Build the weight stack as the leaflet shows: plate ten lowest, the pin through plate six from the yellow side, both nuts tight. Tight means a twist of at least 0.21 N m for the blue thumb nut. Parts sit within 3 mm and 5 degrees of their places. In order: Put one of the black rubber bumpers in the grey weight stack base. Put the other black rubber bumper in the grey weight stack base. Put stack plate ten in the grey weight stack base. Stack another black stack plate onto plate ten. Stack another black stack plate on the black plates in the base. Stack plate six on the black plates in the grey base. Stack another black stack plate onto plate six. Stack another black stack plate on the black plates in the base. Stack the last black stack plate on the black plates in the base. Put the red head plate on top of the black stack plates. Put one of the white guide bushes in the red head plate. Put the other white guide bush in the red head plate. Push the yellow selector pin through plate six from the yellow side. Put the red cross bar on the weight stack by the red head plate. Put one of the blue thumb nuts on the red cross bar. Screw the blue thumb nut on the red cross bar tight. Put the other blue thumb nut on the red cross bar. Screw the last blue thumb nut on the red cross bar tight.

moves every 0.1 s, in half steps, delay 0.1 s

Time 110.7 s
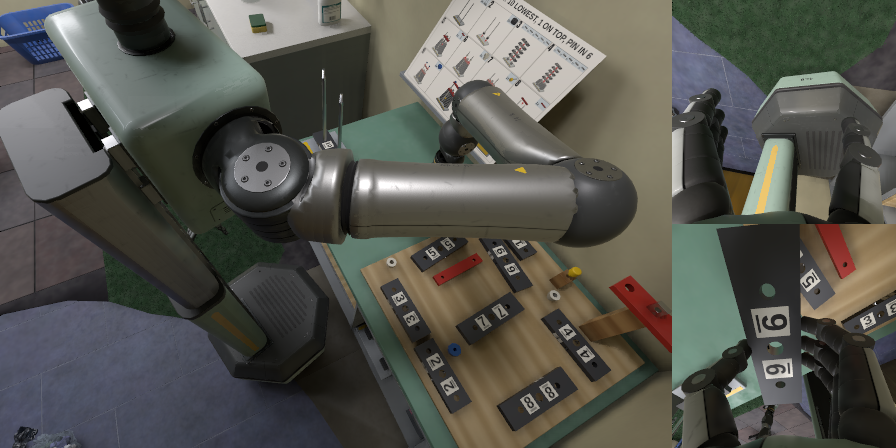C560 R563669370502600498488499401049t500457644i523524646m500523647r477524646e569570309 L365808408494598480588514545126t500576645i523426647m500426647r477426647e383664418

R455438588503532501500e487442557
R454434591503532501500e483438553
R455436588501530502500e478442553
R457436587502530499500e477450547
R457438587502530499500e471448545
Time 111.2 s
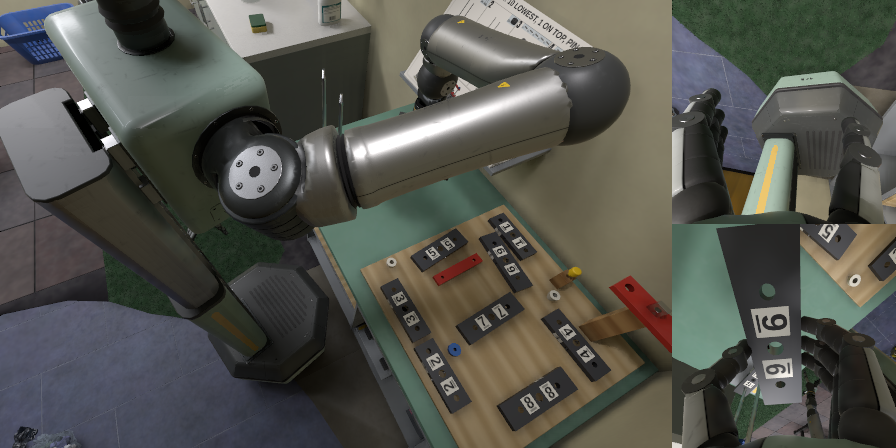C560 R551653393501600499460500408049t500457644i523524646m500523647r477524646e563556332 L365808408494598480588514545126t500576645i523426647m500426647r477426647e383664418

R458440586501530502500e469452545
R457440587501530502500e465452542
R453444584502530499500e459452541
R453446584502528499500e461462540
R448450585502528499500e458466542
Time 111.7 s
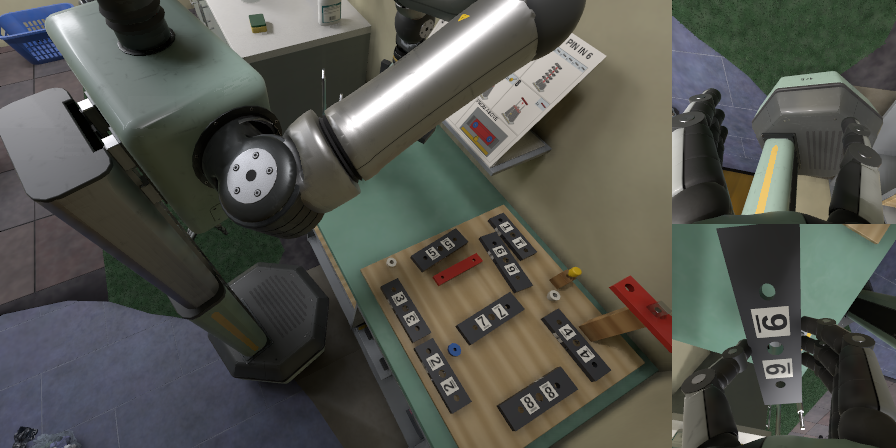C560 R538638416501600499436500423049t500457644i523524646m500523647r477524646e550545352 L365808408494598480588514545126t500576645i523426647m500426647r477426647e383664419

R446456584502530499500e452464541
R441464584502530499500e452474541
R437472582503528501500e456490543
R430482582503530501500e450490542
R426488579502530499500e443488541
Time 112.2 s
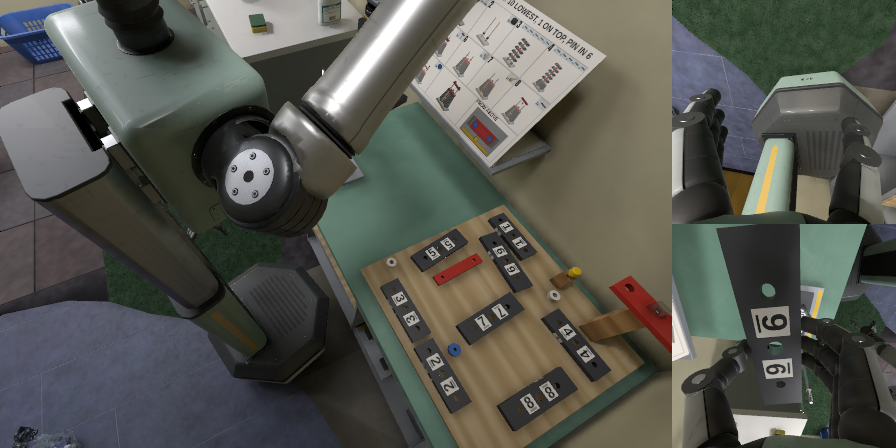C560 R521630437500600500417500444049t500457644i523524646m500523647r477524646e532542370 L365808408494598480588514545126t500576645i523426647m500426647r477426647e383664419

R436494564500526500500e456494531
R448500550500520500500e475500517
R471502529502510499500e498498501
R490500515502504499500e513490487
Re521486480
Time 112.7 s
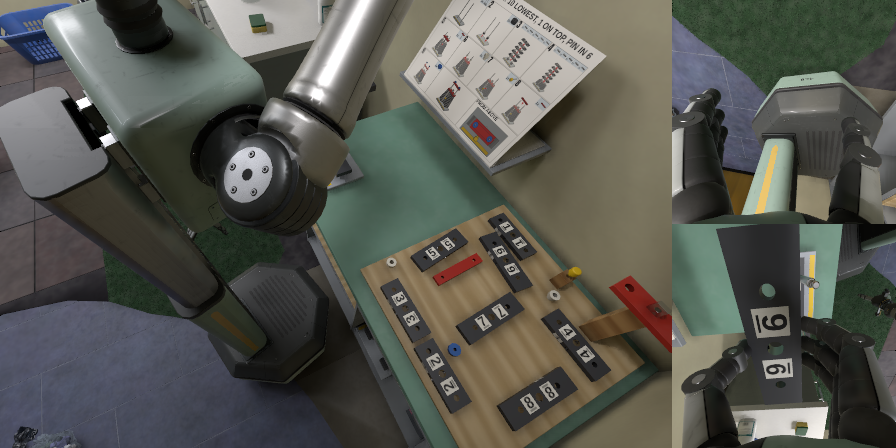C560 R509631448501600500410501457049t500457644i523524646m500523647r477524646e521544380 L365808409494598480588514545126t500576645i523426647m500426647r477426647e383664418

R500496504
hold
hold
R491496501
R481496495
